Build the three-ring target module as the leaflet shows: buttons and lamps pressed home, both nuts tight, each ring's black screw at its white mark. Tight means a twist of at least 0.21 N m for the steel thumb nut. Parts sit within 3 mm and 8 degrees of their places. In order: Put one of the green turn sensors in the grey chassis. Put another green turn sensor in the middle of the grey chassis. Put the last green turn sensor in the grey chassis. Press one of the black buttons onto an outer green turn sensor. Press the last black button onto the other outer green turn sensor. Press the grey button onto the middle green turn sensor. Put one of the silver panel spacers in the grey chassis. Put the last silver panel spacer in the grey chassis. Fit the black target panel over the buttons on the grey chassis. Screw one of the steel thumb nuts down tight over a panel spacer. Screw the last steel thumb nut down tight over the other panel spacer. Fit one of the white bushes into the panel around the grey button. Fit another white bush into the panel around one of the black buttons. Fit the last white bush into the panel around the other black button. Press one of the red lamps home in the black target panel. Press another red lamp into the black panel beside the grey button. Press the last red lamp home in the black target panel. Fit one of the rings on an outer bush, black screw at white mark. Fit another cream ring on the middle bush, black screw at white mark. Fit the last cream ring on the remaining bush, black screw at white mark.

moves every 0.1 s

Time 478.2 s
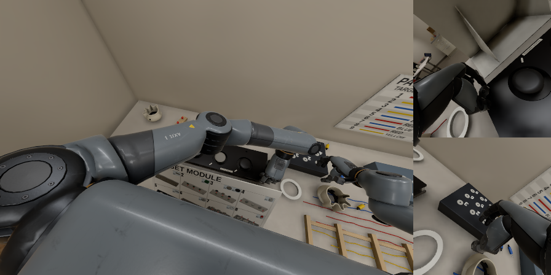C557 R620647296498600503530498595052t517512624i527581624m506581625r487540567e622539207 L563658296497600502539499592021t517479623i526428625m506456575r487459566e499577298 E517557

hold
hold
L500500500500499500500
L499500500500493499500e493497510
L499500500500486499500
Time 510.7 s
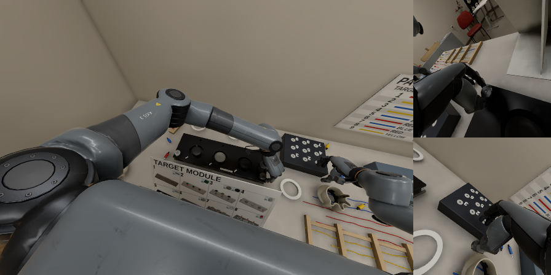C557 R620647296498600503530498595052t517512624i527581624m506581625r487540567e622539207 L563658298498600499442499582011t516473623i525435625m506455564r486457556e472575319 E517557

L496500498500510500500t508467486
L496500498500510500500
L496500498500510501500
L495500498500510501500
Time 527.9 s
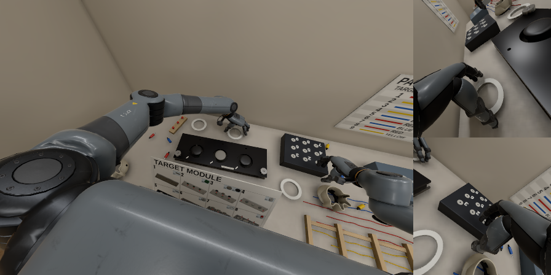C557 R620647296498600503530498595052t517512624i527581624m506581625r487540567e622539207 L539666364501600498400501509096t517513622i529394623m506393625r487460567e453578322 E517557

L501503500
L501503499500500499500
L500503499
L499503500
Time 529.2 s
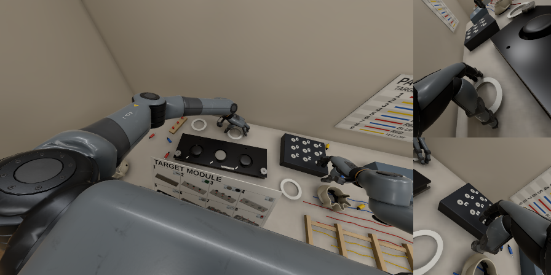C557 R620647296498600503530498595052t517512624i527581624m506581625r487540567e622539207 L539668364501600498400502509096t517513622i529394623m506393625r487460567e454580321 E517557

Lt500488502i500505502m500505500
Lm500505500
Lt500497500i499505500m500505500
Lt500498501i500503501m500501500
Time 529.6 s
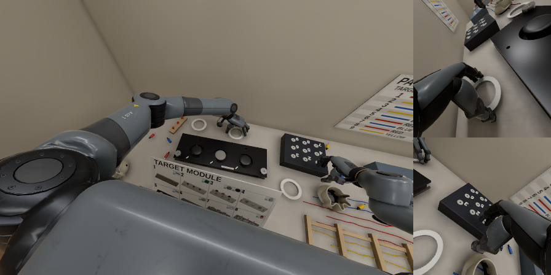C557 R620647296498600503530498595052t517512624i527581624m506581625r487540567e622539207 L539668364501600498400502509090t517504623i529398625m506398624r487460567e454580321 E517557

Lt500492502i500503501m500502501r500499499
Lt500487502i500504502m500503501r500500497
Li500506501m500505500
Lm500506500r500500497
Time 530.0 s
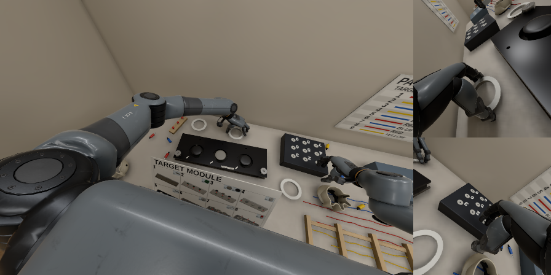C557 R620647296498600503530498595052t517512624i527581624m506581625r487540567e622539207 L539668364501600498400502509089t516503624i529398625m506398625r487460564e454580322 E517557

Lt501490501r500500497
Li500504501r500500497
Lt502488502m500504501r500500497
hold
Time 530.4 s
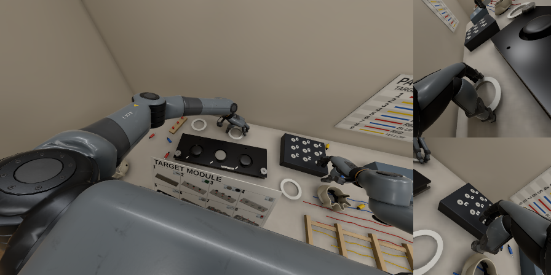C557 R620647296498600503530498595052t517512624i527581624m506581625r487540567e622539207 L539668364502600498400502509088t517504624i528399625m506399625r487460560e454580322 E517557

L499498500r500499497
L500492500
L500484499
L498476494m500504500r500499498
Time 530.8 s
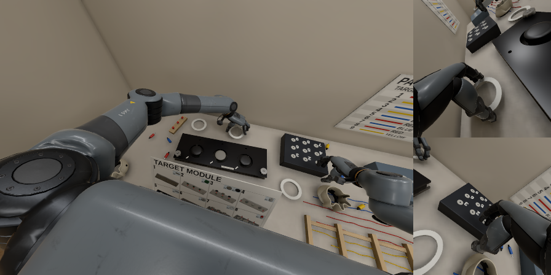C557 R620647296498600503530498595052t517512624i527581624m506581625r487540567e622539207 L539663363501600498400501509088t517504624i528400625m506399625r487459558e451577323 E517557

L494474489e479478509
L491475486500501500500
L488480483
L486485480499502500500
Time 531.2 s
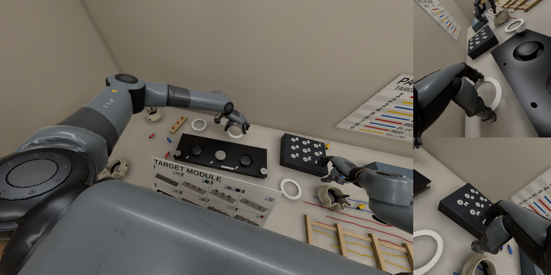C557 R620647296498600503530498595052t517512624i527581624m506581625r487540567e622539207 L535653357501600498401501510088t517504624i528400625m506399625r487458556e441568326 E517557

L485491477499502500500
L484494475499503500500e479487500
L483497473500503500500
L483498473500503500500
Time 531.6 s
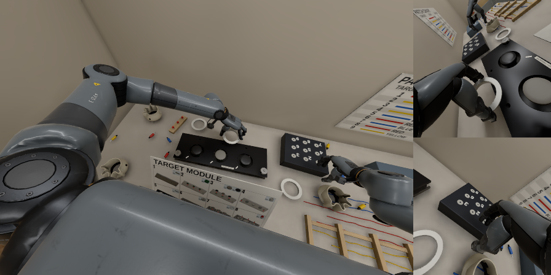C557 R620646296498600503530498595052t517512624i527581624m506581625r487540567e622538207 L527650346501600498401502514088t517504624i528400625m506399625r487458556e431562326 E517557

L483498474499503500500
L483499474499503501500
L484499474500503501500
L484499474500503500500
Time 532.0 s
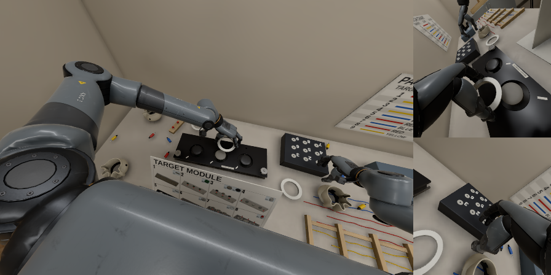C557 R620646296498600503530498595052t517512624i527581624m506581625r487540567e622538207 L521649336501600498402501518088t517504624i528400625m506399625r487458556e423559324 E517557

L484500474499504500500
L485502476499503500500e487496495
L487506480500502500500
L491510485500502500500t500487501i500502500r500499500
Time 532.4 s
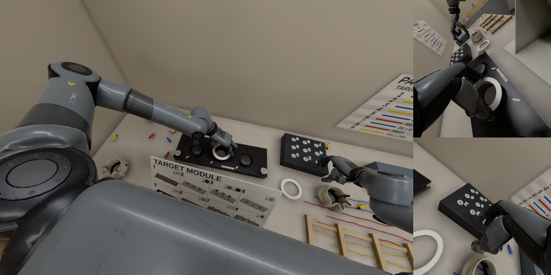C557 R620646296498600503530498595052t517512624i527581624m506581625r487540567e622539207 L514651325501600498403501522088t517504624i528400625m506399625r487458556e416558321 E517557

L494511491
L497510496
L499508499
L500504500
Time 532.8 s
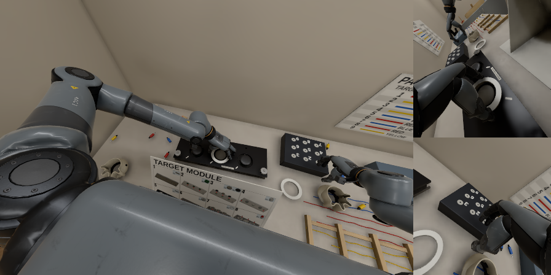C557 R620646296498600503530498595052t517512624i527581624m506581625r487540567e622539207 L513655323501600497403501523088t516503624i528400625m506398625r486457556e416560320 E517557

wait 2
L500500500
L500502500
L500503500
L501503501
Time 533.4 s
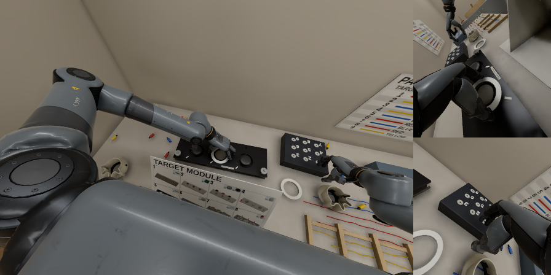C557 R620646296498600503530498595052t517512624i527581624m506581625r487540567e622539207 L513656323501600497403501523088t516503624i528400625m506398625r486457556e416561320 E517557

L501502501
L500502499
L499502499
L499502500
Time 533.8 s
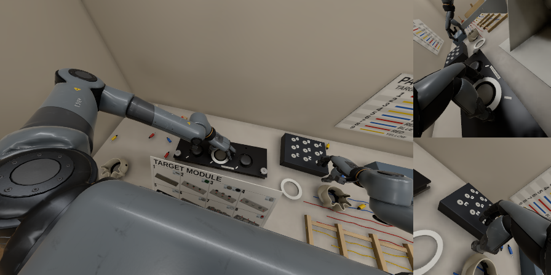C557 R620646296498600503530498595052t517512624i527581624m506581625r487540567e622539207 L513657323501600497403501523088t516503624i528400625m506398625r486457556e416562320 E517557

hold
L500502500
L500502499t502488502i500502501
L499502499t501490501i500504501
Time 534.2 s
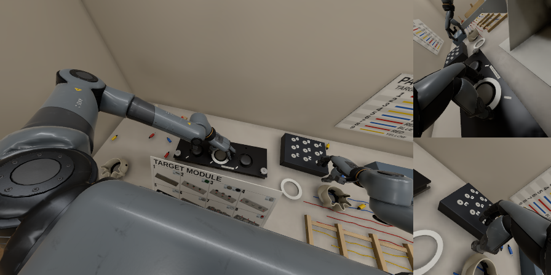C557 R620646296498600503530498595052t517512624i527581624m506581625r487540567e622539207 L513657323501600497403501523083t517500624i528402626m506399625r486457556e417562321 E517557

L500500500t500492501i500502500m500503500
hold
Lt500494500i500503500m500503500
hold
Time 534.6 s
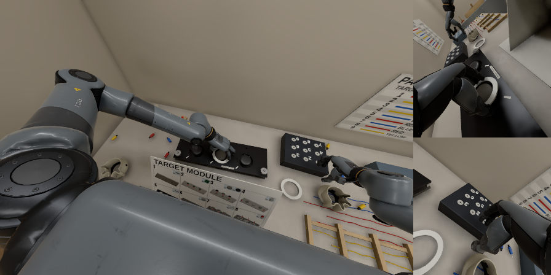C557 R620646296498600503530498595052t517512624i527581624m506581625r487540567e622539207 L513657323501600497403501523073t517494625i528405626m506403625r486457556e416562320 E517557

Lm500503500
Lt500496500i500502500m500504500
Lt500496500m500504500
Lt500501500i500499499m500502500r500501502
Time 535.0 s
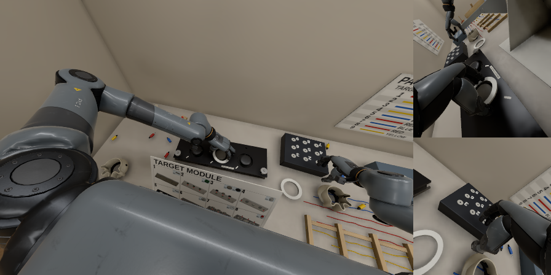C557 R620646296498600503530498595052t517512624i527581624m506581625r487540567e622539207 L513657323501600497403502523069t517491625i528408626m506404625r486457556e417562321 E517557

Lt500511500i501492499m500495500r500502506
Lt500519498i501489498m500489500r500502506
Lt500519497i501491498m500489499r500501506
Li501494498m500493499r500501505
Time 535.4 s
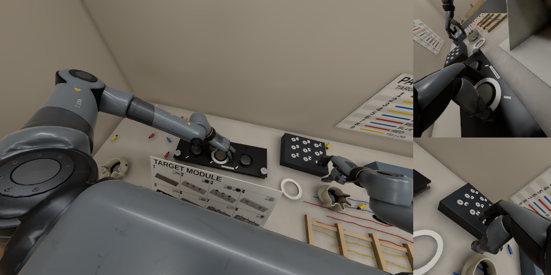C557 R620646296498600503530498595052t517512624i527581624m506581625r487540567e622539207 L513657323501600497403501523095t517507623i529398624m506395625r487459563e416562320 E517557

hold
hold
Li500499500r500500501
hold
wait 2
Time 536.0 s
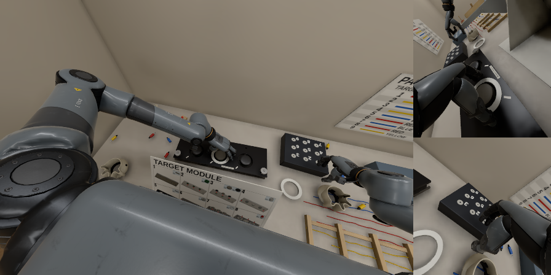C557 R620646296498600503530498595052t517512624i527581624m506581625r487540567e622539207 L513657323501600497403501523096t517513622i529394623m506393624r487460566e416562320 E517557

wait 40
L500499500
hold
L500499500
hold
hold
L500498500
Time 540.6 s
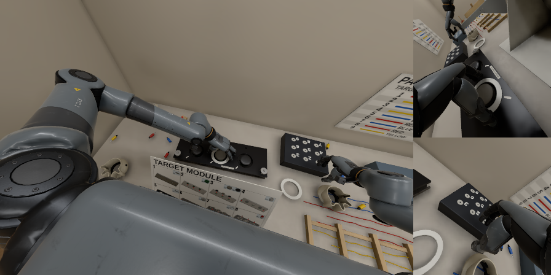C557 R620646296498600503530498595052t517512624i527581624m506581625r487540567e622539207 L513657323501600497403501523096t517513622i529394623m506393624r487460566e416562320 E517557

L500496500
L500492499
L500489499
L500487500
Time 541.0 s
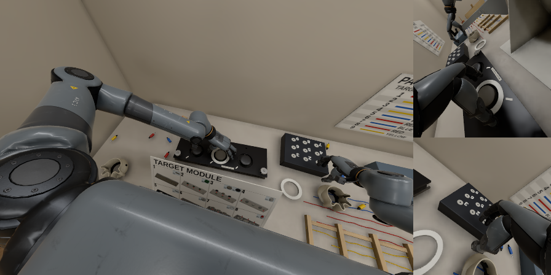C557 R620646296498600503530498595052t517512624i527581624m506581625r487540567e622539207 L513654323501600497403501523096t517513622i529394623m506393624r487460566e415560320 E517557

L500486500
L500490500
hold
hold
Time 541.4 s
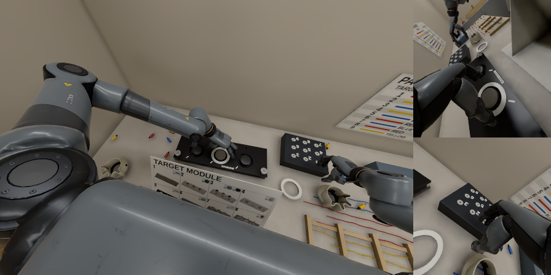C557 R620646296498600503530498595052t517512624i527581624m506581625r487540567e622539207 L513650323501600497403501523096t517513622i529394623m506393624r487460566e414558320 E517557

hold
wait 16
L496500508
L491500518500499500500
L486501529500498500500
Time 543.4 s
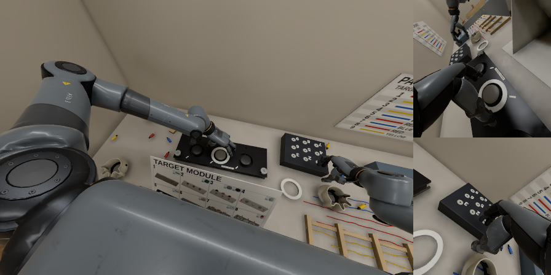C557 R620646296498600503530498595052t517512624i527581624m506581625r487540567e622539207 L512650325501600497403501523096t517513622i529394623m506393624r487460566e414556320 E517557

L482501537500497500500
L480500539500497500500
L479499540500497500500
L479500540500497501500
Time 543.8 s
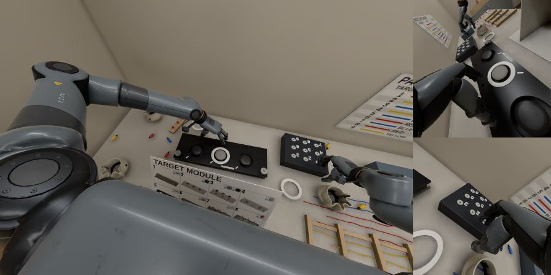C557 R620646296498600503530498595052t517512624i527581624m506581625r487540567e622539207 L503650343501600497402502518096t517513622i529394623m506393624r487460566e411557319 E517557

L480501540500497501500
L481502540500497500500
L482501540500497500500e506507502
L481501540500497500500
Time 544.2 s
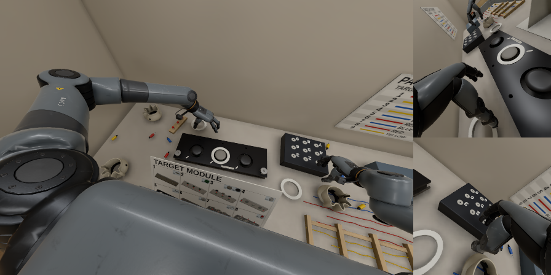C557 R620646296498600503530498595052t517512624i527581624m506581625r487540567e622538207 L495651359501600497401502514096t517513622i529394623m506393624r487460566e412560319 E517557

L481502540500497500500
L483507535
L486511529500498500500
L490516520
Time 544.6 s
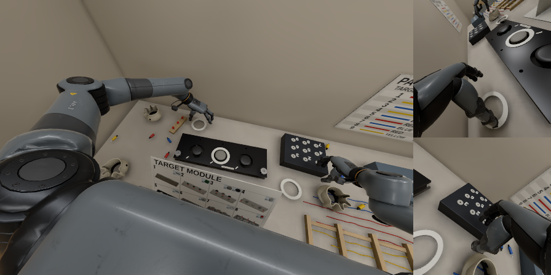C557 R620647296498600503530498595052t517512624i527581624m506581625r487540567e622539207 L487654377502600496401502510096t517513622i529394623m506393624r487460566e418567320 E517557

L494518513501499501500
L497518506
L499514502
L500507500
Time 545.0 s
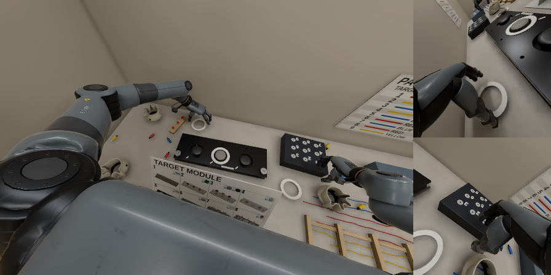C557 R620647296498600503530498595052t517512624i527581624m506581625r487540567e622539207 L485661380501600497400501509096t517513622i529394623m506393624r487460566e422572320 E517557

hold
hold
hold
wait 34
L499502500
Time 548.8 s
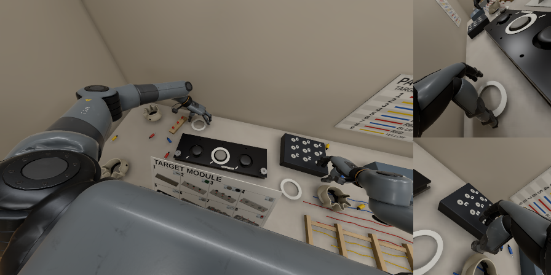C557 R620647296498600503530498595052t517512624i527581624m506581625r487540567e622539207 L485662380501600497400501509096t517513622i529394623m506393624r487460566e422572320 E517557

L499504500
L498507499e503501502
L498509499
L498507500
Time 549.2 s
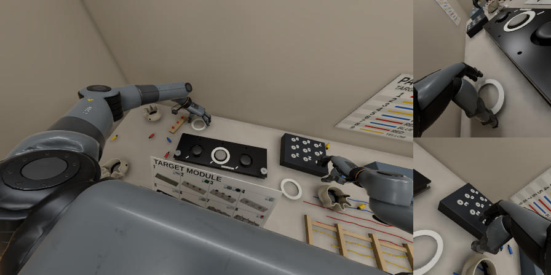C557 R620646296498600503530498595052t517512624i527581624m506581625r487540567e622539207 L485664380501600497400501509096t517513622i529394623m506393624r487460566e424573320 E517557

L499504500
hold
hold
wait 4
L500501500500500501500
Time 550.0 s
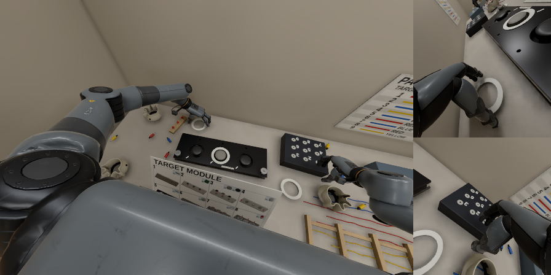C557 R620646296498600503530498595052t517512624i527581624m506581625r487540567e622539207 L484665380501600497400501509096t517513622i529394623m506393624r487460566e424574320 E517557

L500502500
L500503500
L500504499
L500504499
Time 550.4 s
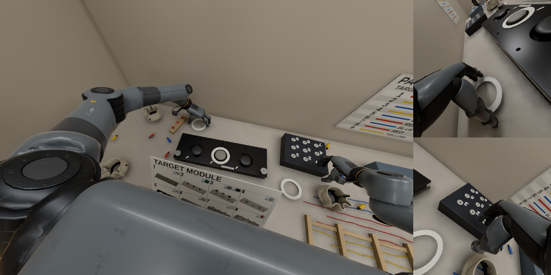C557 R620646296498600503530498595052t517512624i527581624m506581625r487540567e622539207 L484667380500600497400500509096t517513622i529394623m506393624r487460566e425574320 E517557

hold
hold
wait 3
Lt500497501i500502501m500502501
Lt500488502i499509502m500506501
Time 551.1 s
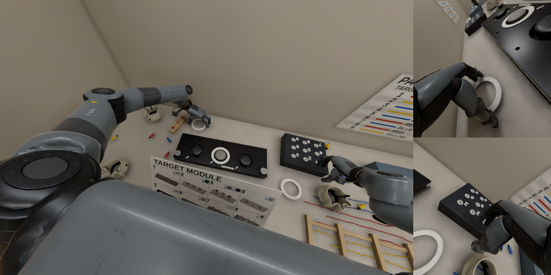C557 R620646296498600503530498595052t517512624i527581624m506581625r487540567e622539207 L484667380500600497400500509096t517512622i529395624m506394625r487460566e425575320 E517557

Li499506502
Li500504500
Lt500499500i500497499m500504499
hold
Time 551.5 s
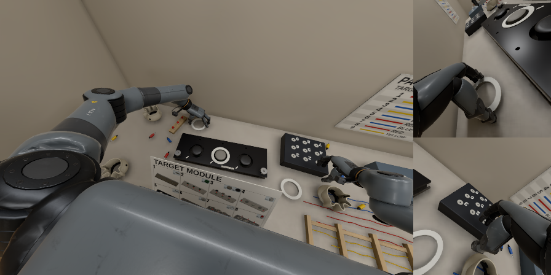C557 R620646296498600503530498595052t517512624i527581624m506581625r487540567e622539207 L484667380500600497400500509090t517506623i528399625m506399624r487460566e425575320 E517557

Lt500497501m500499500
Lt500490502i500501501m500500501r500500499
Lt500485502i500503501m500503501r500500497
Lt500484502i500507502m500507501
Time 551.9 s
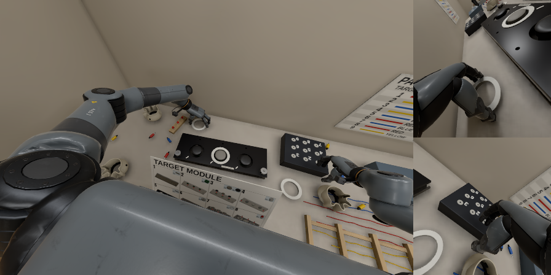C557 R620646296498600503530498595052t517512624i527581624m506581625r487540567e622539207 L484667380500600497400500509089t516503624i529398625m506398625r487460565e425575320 E517557

Lt501487501m500508500r500500497
Li499508502m500509500r500500497
Lr500500497
Lt501486502m500507501r500500497
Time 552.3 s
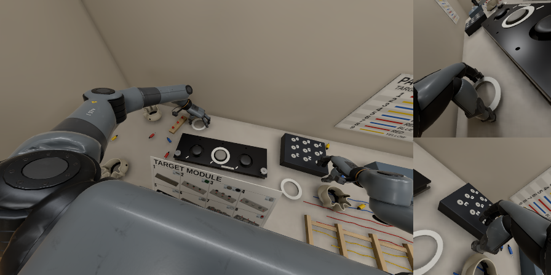C557 R620646296498600503530498595052t517512624i527581624m506581625r487540567e622539207 L484667380500600497400500509088t517504623i528399625m506399625r487460561e425575320 E517557

L500496500
L500489499r500499497
L500481496
L500474493
